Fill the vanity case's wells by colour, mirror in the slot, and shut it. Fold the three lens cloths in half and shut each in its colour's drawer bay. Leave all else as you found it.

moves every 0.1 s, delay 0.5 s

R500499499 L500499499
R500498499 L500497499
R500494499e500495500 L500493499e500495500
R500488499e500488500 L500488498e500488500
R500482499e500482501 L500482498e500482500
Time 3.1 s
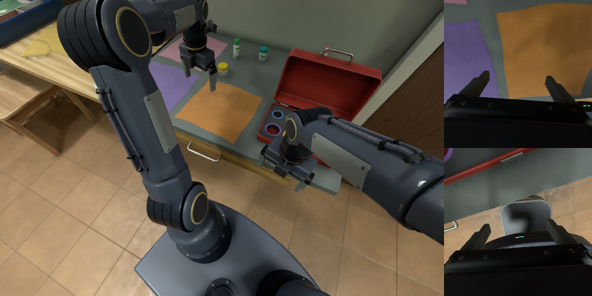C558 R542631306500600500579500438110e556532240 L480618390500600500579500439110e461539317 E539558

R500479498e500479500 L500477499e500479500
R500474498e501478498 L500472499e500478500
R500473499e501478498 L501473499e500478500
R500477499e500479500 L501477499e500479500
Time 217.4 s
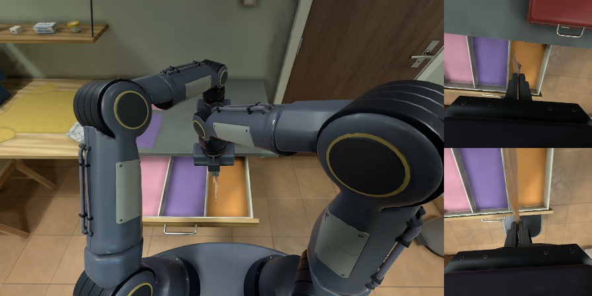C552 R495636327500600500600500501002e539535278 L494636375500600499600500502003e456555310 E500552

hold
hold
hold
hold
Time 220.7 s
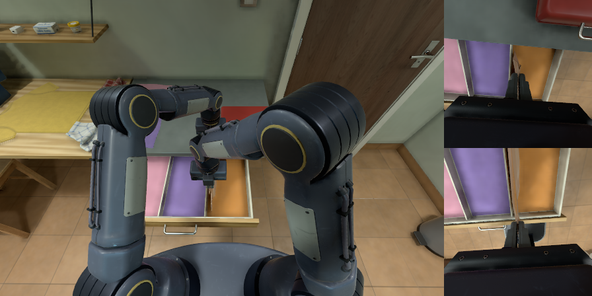C552 R490659328500600500600500501002e526543288 L490659377500600500600500501003e457561317 E500552

R516515499 L516514500
R516515499 L517514499
R516515499 L517513499
R516514499 L516513499
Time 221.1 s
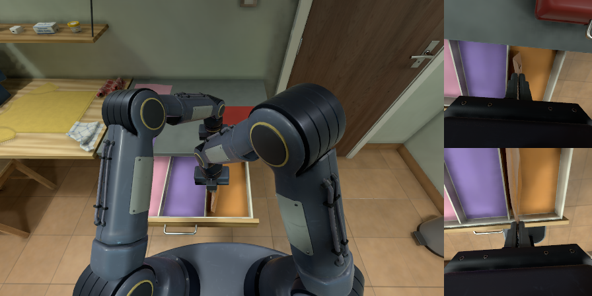C552 R493667328500600500600500501002e524545291 L493668376500600500600500501003e459565319 E500552

R517514499 L516514499
R516514499 L516514499
R517514499 L517514499
R517514498 L518514498
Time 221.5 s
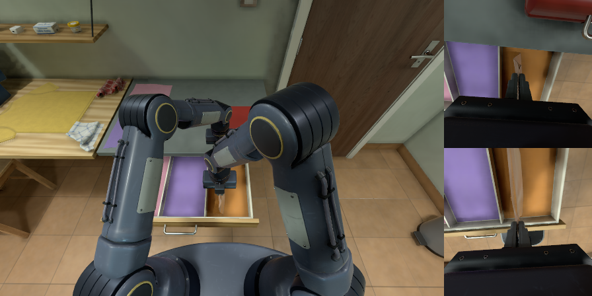C552 R499674328500600500600500501002e524548295 L499674377500600500600500501003e464570322 E500552

R517513498 L517514499
R516513498 L516514499
R516513499 L516514500
R517514500 L516513499
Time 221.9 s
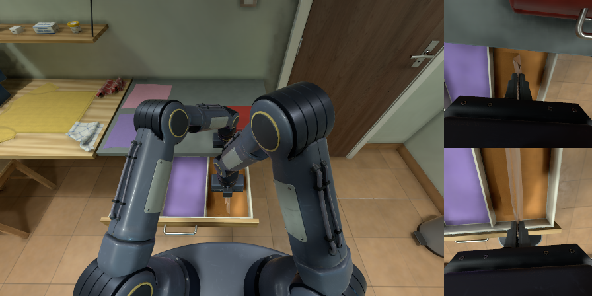C552 R506680328500600500600500501002e526550300 L506680377500600500600500501003e469575324 E500552

R517514500 L516513499
R517514500 L516513499
R514511500 L514512499
R511509499 L512510499
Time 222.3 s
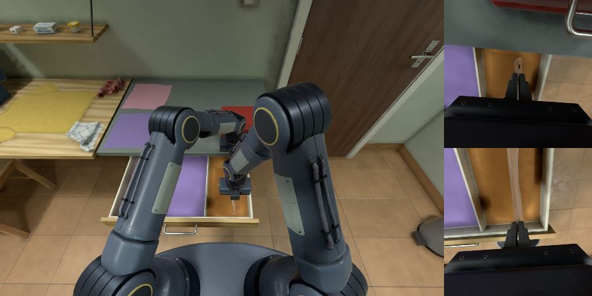C552 R513686328500600500600500501002e528554306 L514687377500600500600500501003e476582325 E500552

R508507499 L509507499
R506505499 L506504499
L502501500
R500500499
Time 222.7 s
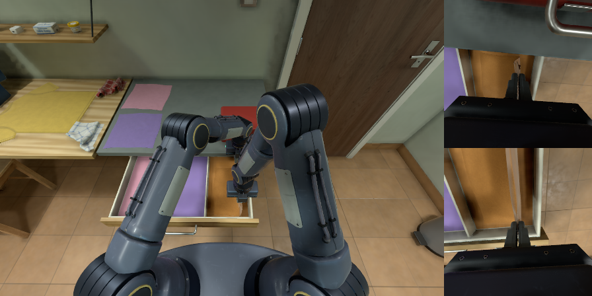C552 R519692328500600500600500501002e530557310 L519692377500600500600500501003e479586326 E500552

hold
hold
hold
hold
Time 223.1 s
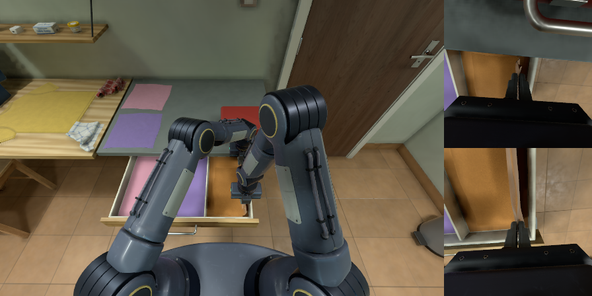C552 R523694328500600500600500501002e531559313 L523694377500600500600500501003e482590326 E500552

hold
R497502500 L497501499
R495504500 L495502499
R492505500 L491504499
R490505500 L490505499
R488507500 L488507499
R487508499 L487508499
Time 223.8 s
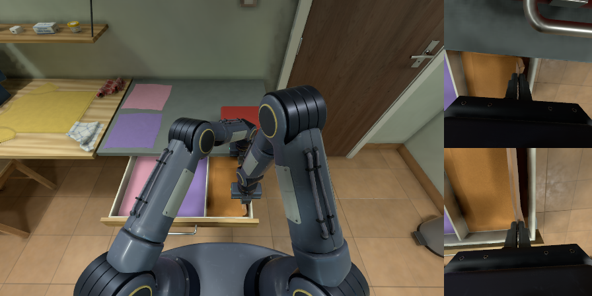C552 R522694328500600500600500501002e531559313 L523695377500600500600500501003e482591326 E500552

R486508499 L486508499
R486507499 L486508499
R486508499 L486508499
R486509499 L486508499
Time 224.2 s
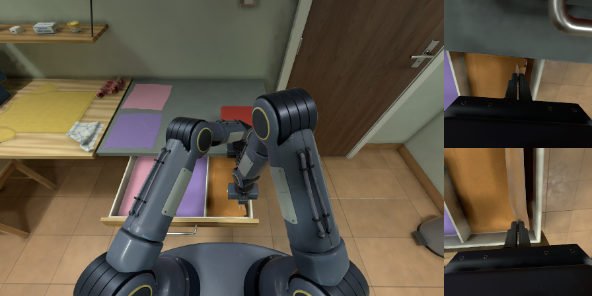C552 R519697329500600500600500501002e528561314 L519697377500600500600500501003e481591327 E500552

R486508499 L486507500
R486508499 L486507499500500501500
R486508500 L487507498
R487509499 L488508498
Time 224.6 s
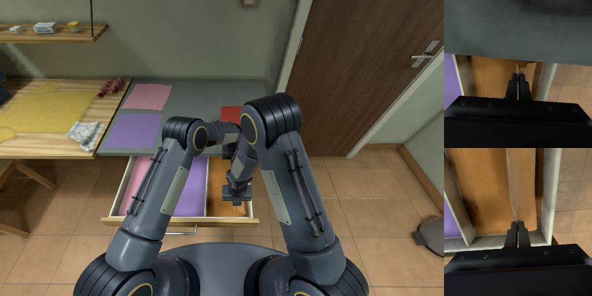C552 R514700328500600500600500501002e523565314 L514701377500600500600500501003e478591328 E500552

R490510499 L490510499
R495511498 L494512500
R499511499 L499511500
R502510499 L502509499
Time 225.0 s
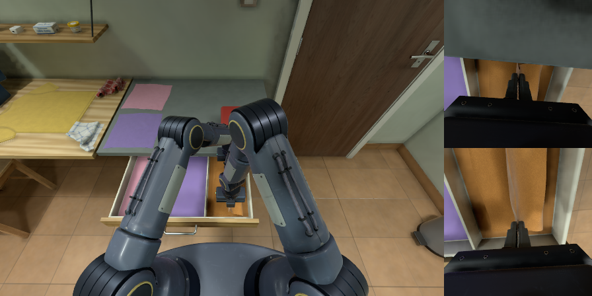C552 R508704328500600500600500501002e518568314 L508704377499600500600501501003e475592329 E500552

R502507499 L503507499
R502504499 L503505499
R501502499
hold
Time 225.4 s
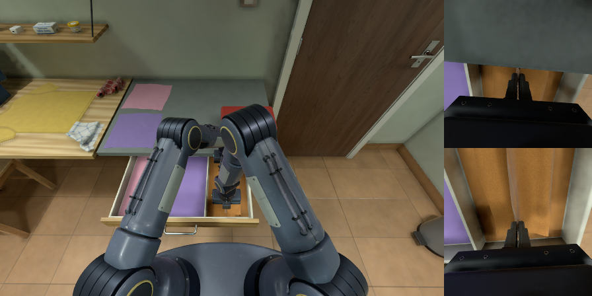C552 R505709328500600500600500501002e514574315 L505709377499600500600501501003e474595330 E500552

hold
hold
hold
R500500499
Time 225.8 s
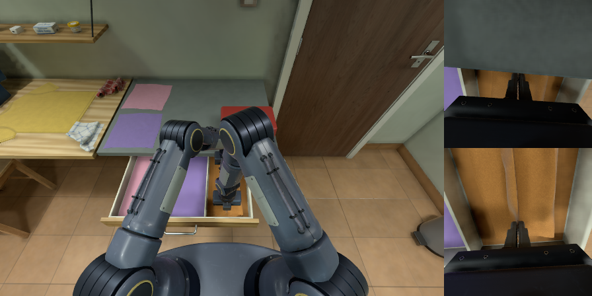C552 R505712328500600500600500501002e513576317 L506711377499600500600501501003e475596331 E500552

L500500499
hold
R500500500 L500501499
R500501500
L500501499
R500500499
R500500499500500500514 L499500499500500500514
R499500499500500500507 L498500499500500500507
R497500499500500500513 L497500499500500500513
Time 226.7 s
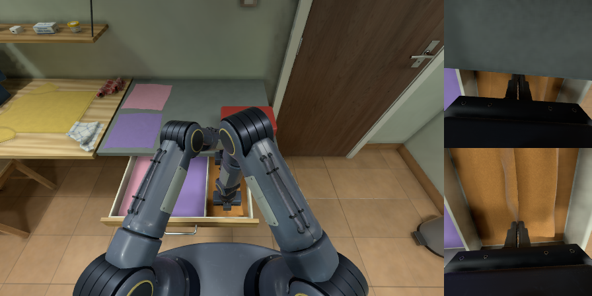C552 R505712328500600500600500501002e513576317 L506712376499600500600501501003e475597331 E500552

R496500499 L496499499
R495499499500500500506 L496499500500500500520
R496500500 L496500500
R496500500500500500512 L496499499500500500506
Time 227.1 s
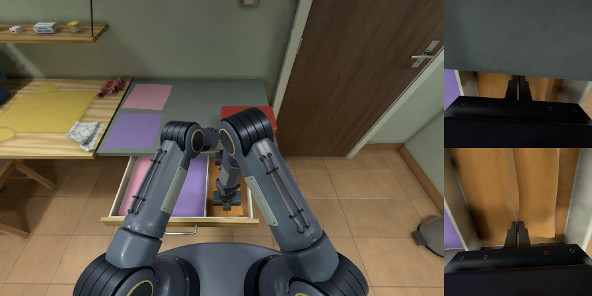C552 R505712328500600500600500501002e513576317 L506712376499600500600501501003e475597331 E500552

R497500499 L496499499
R496500498501500500507 L496499500500501500507
R496501499 L496500500
R496501499500500500506 L496500499500500500506
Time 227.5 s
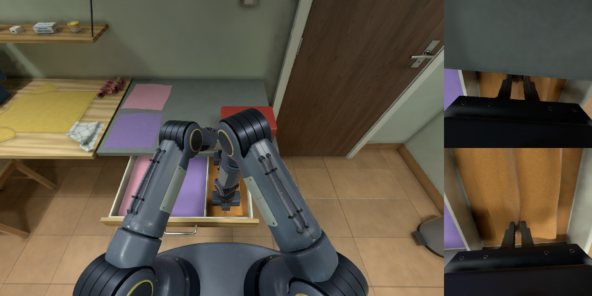C552 R504712328500600500600500501017e512577317 L504712376499600500600501501023e474597331 E500552

R496500499 L496501499
R496500499 L496501499
hold
hold
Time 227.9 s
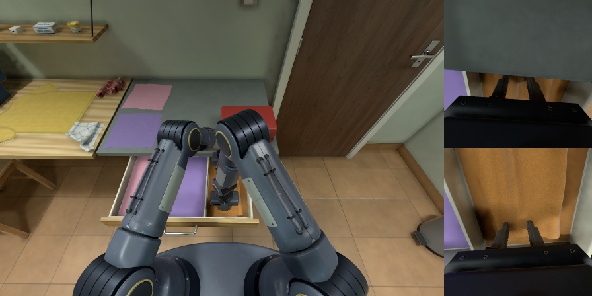C552 R502712328500600500600500501036e511577316 L503712376499600499600501501036e473597331 E500552

hold
hold
hold
R499495500 L500495499
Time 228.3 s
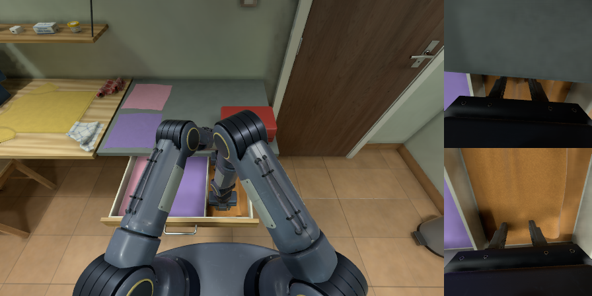C552 R501713328500600500600500501041e510577315 L501713377499600500600501501042e472597331 E500552

R499489500 L500489500
R500482499 L500482500
R501477499 L500477499
R500473500 L501473498
R500471501 L501471498
R501474500 L501474499
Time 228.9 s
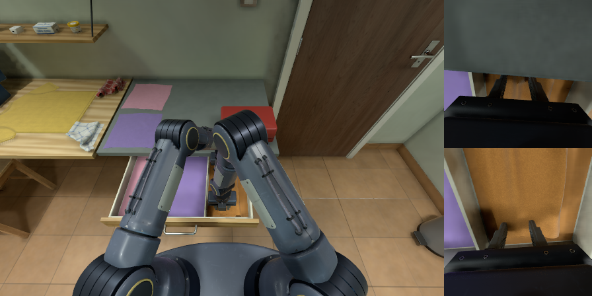C552 R500711328500600500600500501042e510576315 L501712376499600499600501501042e472596331 E500552

R501477500 L500478499
R500483500 L500484499
R500488499 L500488499500500499500
R500494499
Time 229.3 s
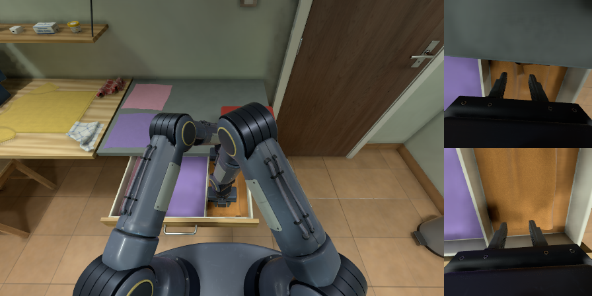C552 R500702328500600500600500501042e513569311 L501702376499600500600501501042e471589330 E500552

L500498499
hold
L500499499
L500500499500500500486
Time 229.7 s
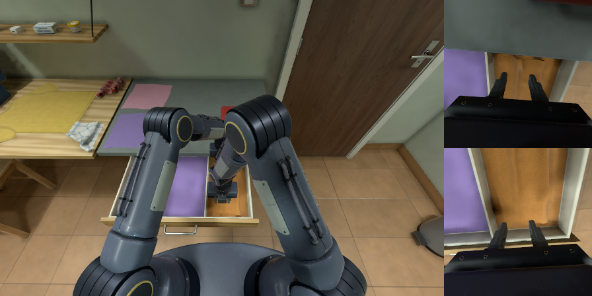C552 R500693328500600500600500501042e516561307 L501694376499600500600501501042e470583328 E500552

L500504499
L500510500
L501517500
L501521501
L501523500501500501500
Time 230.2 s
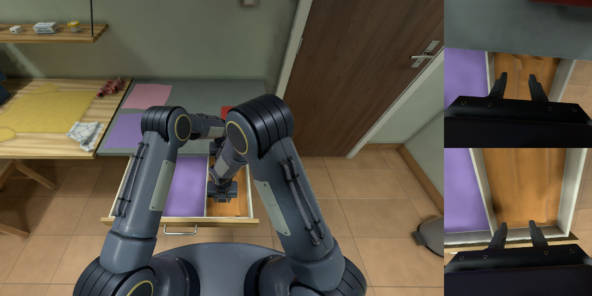C552 R500693328500600500600500501042e517560306 L501693376500600499600500501042e469582327 E500552

L501523500
L502521500
L501518500
L500514500
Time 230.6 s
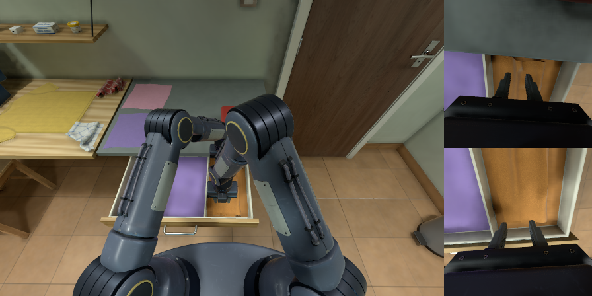C552 R500693328500600500600500501042e517560306 L501699376500600499600500501028e470585328 E500552

L500510500
hold
L501501499
hold
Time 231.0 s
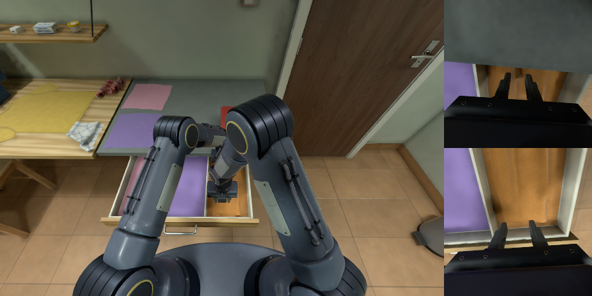C552 R500693328500600500600500501042e517560306 L502709377499600500600501501028e472594331 E500552

hold
hold
hold
hold
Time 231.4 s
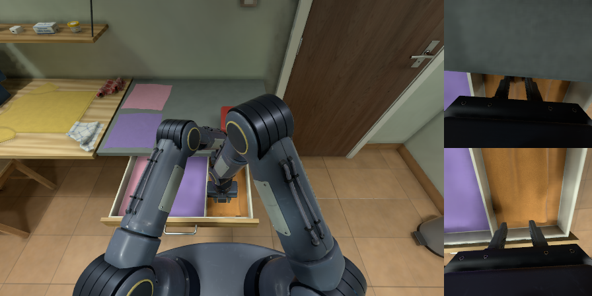C552 R500693328500600500600500501042e517560306 L502712377499600500600501501028e473596331 E500552

L500500499
L500501499
hold
L499501500
hold
L500501499
hold
L500501499
hold
